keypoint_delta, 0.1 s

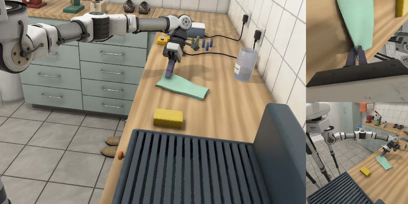R 98 477 1012, -20 80 -56, -27 -59 -76, 10. Camera 1361, 4 51 86, 100 -7 0

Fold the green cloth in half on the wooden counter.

R500497501505511517497496494
